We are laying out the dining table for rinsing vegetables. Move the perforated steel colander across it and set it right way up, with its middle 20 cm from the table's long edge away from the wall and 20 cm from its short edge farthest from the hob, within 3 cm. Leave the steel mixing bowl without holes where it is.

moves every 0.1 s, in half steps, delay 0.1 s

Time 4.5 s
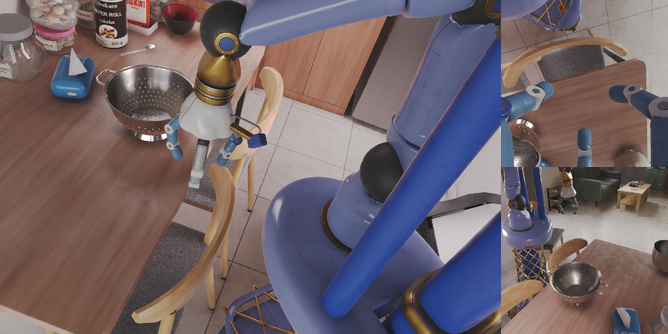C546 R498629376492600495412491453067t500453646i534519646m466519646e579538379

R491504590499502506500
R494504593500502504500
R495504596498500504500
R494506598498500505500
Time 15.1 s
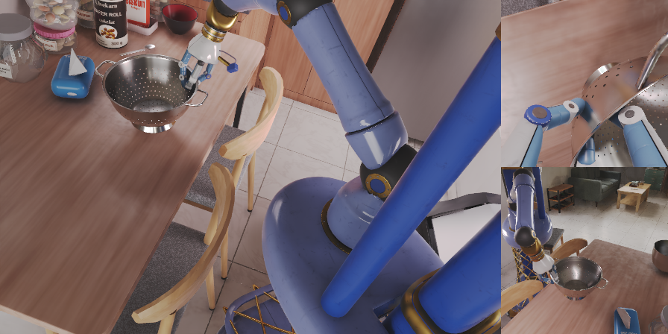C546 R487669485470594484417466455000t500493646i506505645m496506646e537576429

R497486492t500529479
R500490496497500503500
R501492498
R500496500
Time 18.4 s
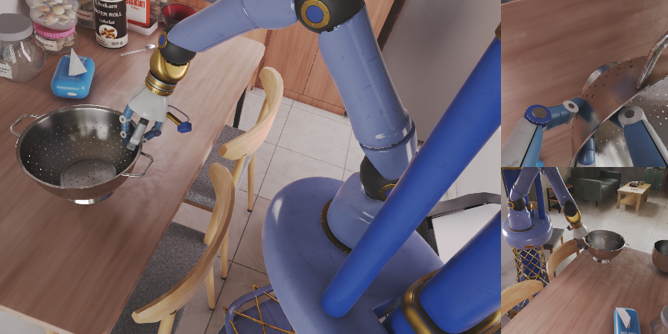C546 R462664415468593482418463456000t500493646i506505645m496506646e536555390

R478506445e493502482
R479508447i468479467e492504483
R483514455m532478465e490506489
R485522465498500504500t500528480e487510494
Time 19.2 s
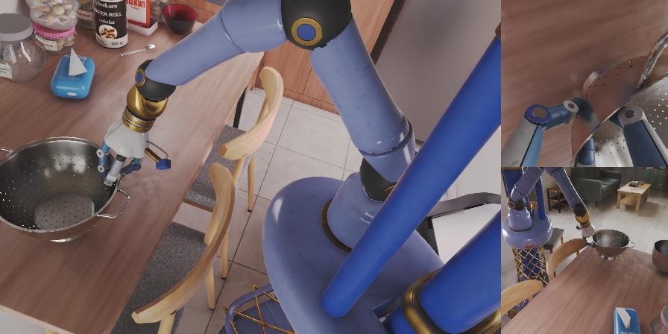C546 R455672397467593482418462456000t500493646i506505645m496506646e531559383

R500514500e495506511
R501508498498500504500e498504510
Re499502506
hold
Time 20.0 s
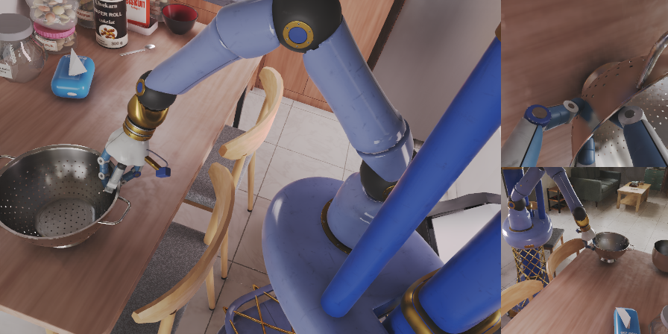C546 R455677396466592482419462456000t500493646i506505645m496506646e529561385

R500500500
R500502500
R500502500
Rt500528481
R502500501
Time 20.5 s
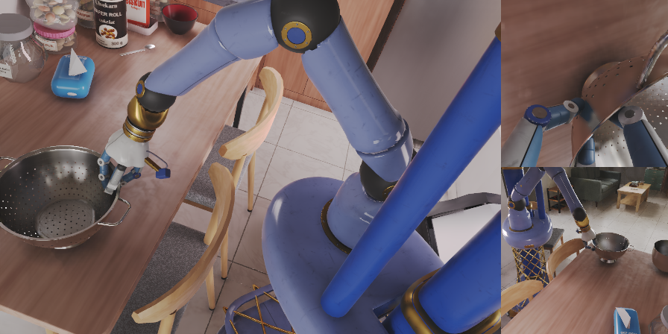C546 R455678396466592482419462456000t500493646i506505645m496506646e528561385

R502502501
R501504498
R501502498m531477465
R502500501
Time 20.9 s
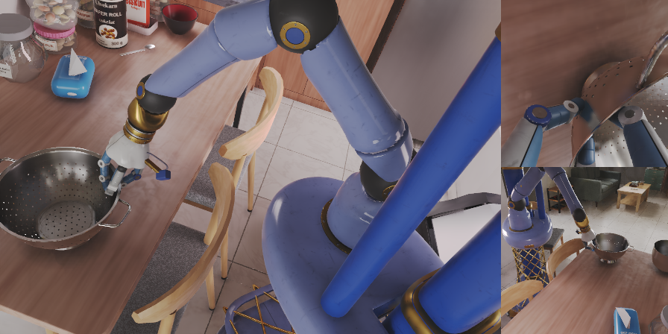C546 R455679396466592482419462456000t500493646i506505645m496506646e528562385

R501500503
R500502500
R498502499
R500502500
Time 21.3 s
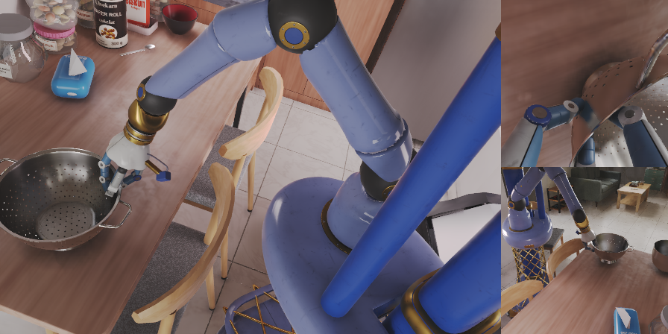C546 R455680396466592482419461456000t500493646i506505645m496505646e527562386

hold
R500498500
hold
hold
Ri467479466
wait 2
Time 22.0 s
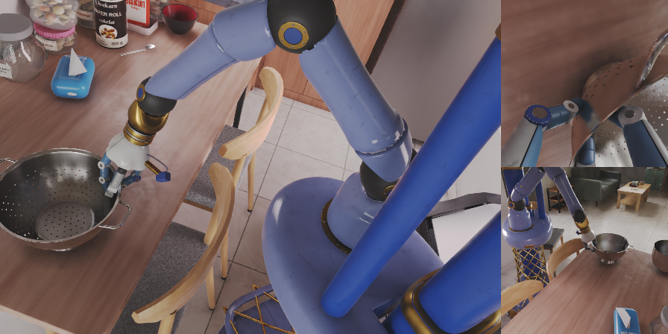C546 R455680396466592482419461456000t500493646i506505645m496505646e527562386

R500500500500500500500t500525483i470481470m530479469
Rt500512493i485490489m515489488
R500500500500500500500t500499500i499500500m500500501
Rt500499500i501500500m499500500
Rt500499500i501500500m499500500
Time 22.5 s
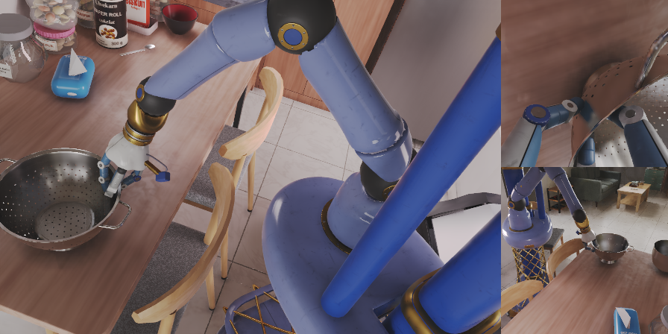C546 R455680396466592482419462456003t500490647i507506646m494507647e527562385

Rt500499499i501500499m499500498
Rt500497499i502501499m497501499
Rt500490499i509504500m489504499
Rt500484500i516507501m482507500
Rt500483500i519509501m476510499
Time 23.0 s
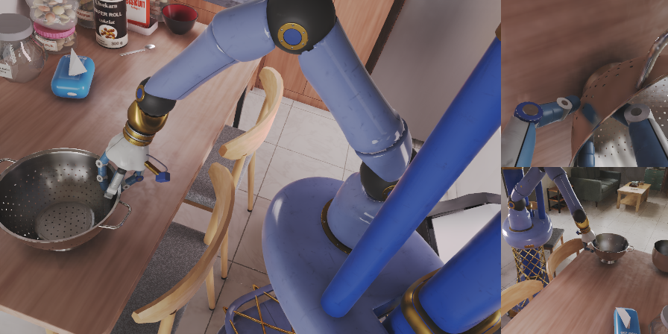C546 R455680396466592482419462456016t500483646i512509645m488509645e527562385

Rt500483500i518509501m474512498
Rt500484501i517509501m475512498
Rt500488501i511506501m490505501
Rt500493500i505503500m500501502
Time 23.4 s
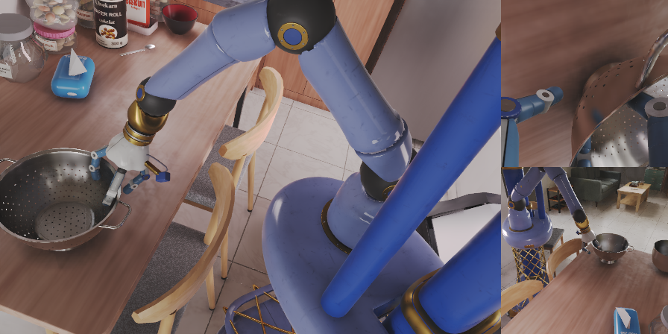C546 R455680396466592482419462456068t500461647i534520647m459523644e527562386

Rm505498502
hold
R500498500
hold
R500498500
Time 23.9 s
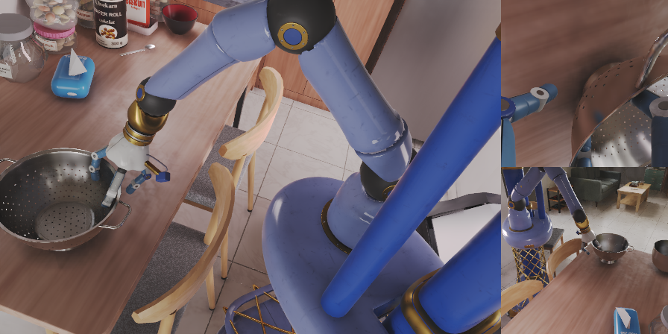C546 R455680396466592482419462456070t500457646i537521646m462522646e527562386

R500498500
hold
R499500497
hold
R498500499
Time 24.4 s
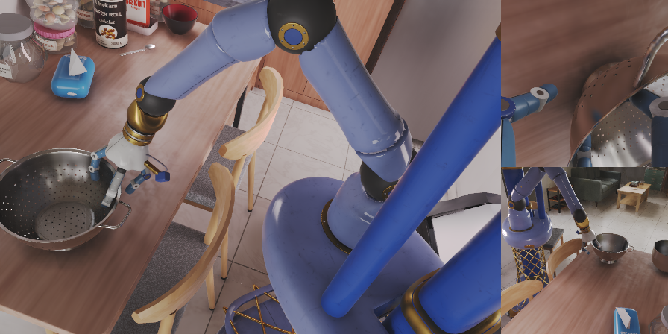C546 R455680396466592482419462456070t500457646i537521646m462521646e527562385

hold
R498500499
R498500499
R498500499
R498498499
R496498498
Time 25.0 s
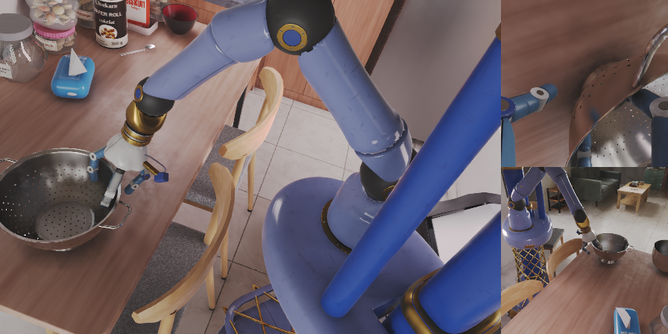C546 R454680396466592482419462456070t500457646i537521646m462521646e527562385

hold
R498496499
R500492500
R502486501
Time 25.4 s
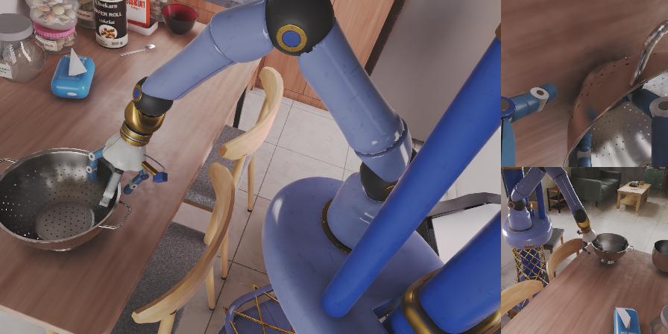C546 R454679395466592482419462456070t500457646i537521646m462521646e527562385

R502480501
R504472502
R505464502
R507460503
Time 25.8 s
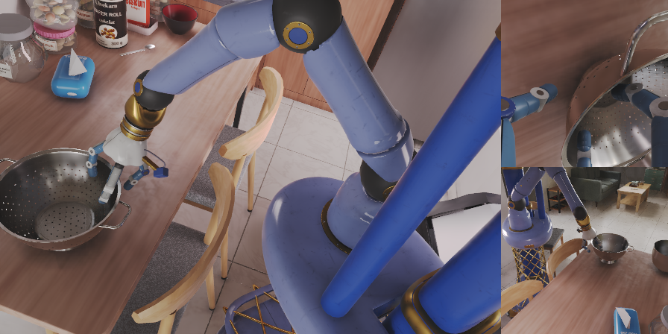C546 R454675396466592482419461456070t500457646i537521646m462521646e529560384

R508458506
R511456505
R514452504
R515446505
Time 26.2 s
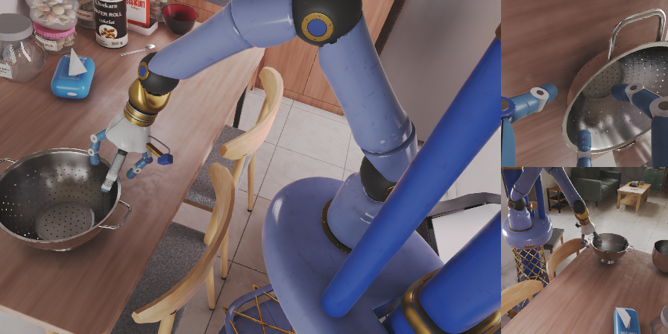C546 R456666397466592482419461456070t500457646i537521646m462521646e534556383

R515444506
R514446508
R512450507e525484489
R510454507
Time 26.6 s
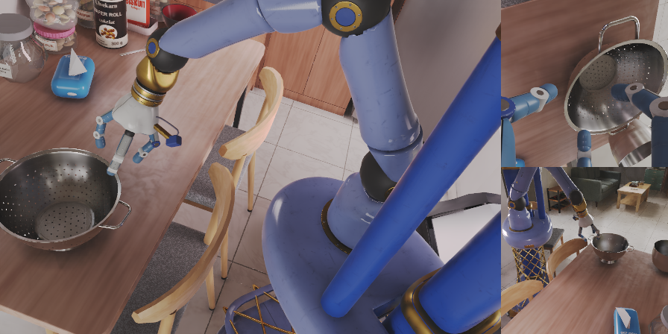C546 R459654398466592482419461456070t500457646i537521646m462521646e542550382

R510456507
R514458508
R514462508
R513466506
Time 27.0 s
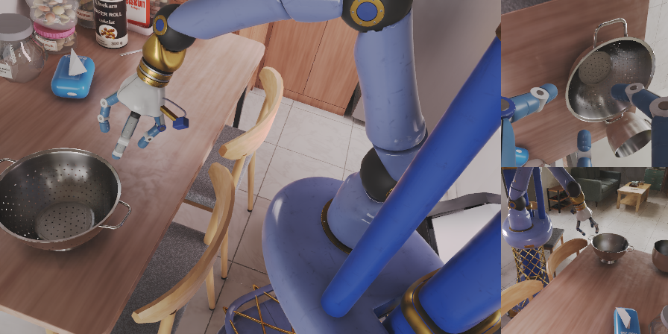C546 R462643400466592482419461456070t500457646i537521646m462521646e549546380

R512472503
R508480501
R504488502
R499492502
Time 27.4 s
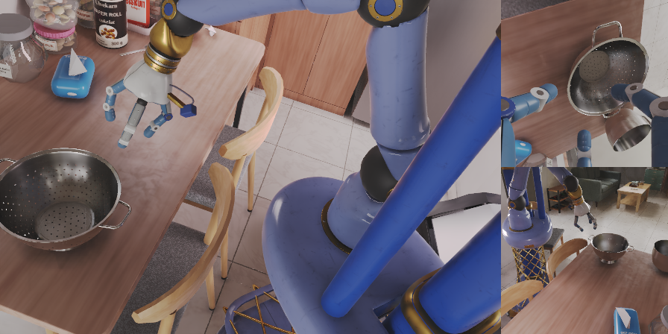C546 R464638400466592482419461456070t500457646i537521646m462521646e552545381

hold
hold
hold
hold
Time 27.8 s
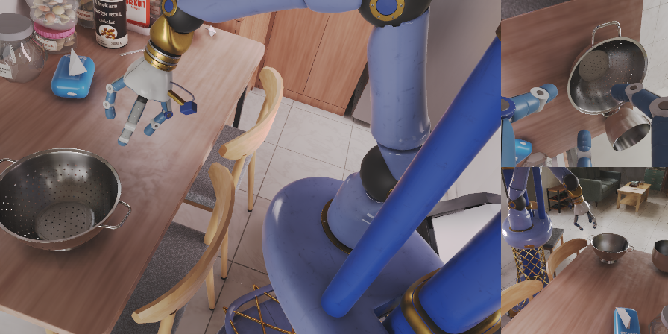C546 R464637401466592482419462456070t500457646i537521646m462521646e552545381

hold
hold
hold
hold
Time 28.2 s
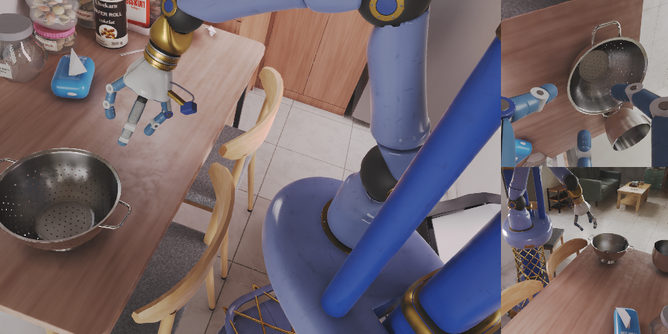C546 R464637401466592482419462456070t500457646i537521646m462521646e552545381

hold
hold
hold
hold
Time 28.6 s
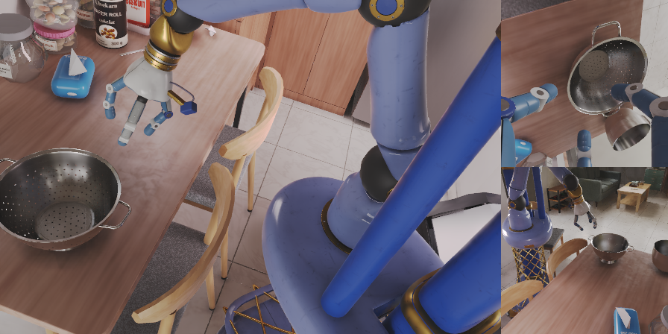C546 R464637401466592482419462456070t500457646i537521646m462521646e552545381

done
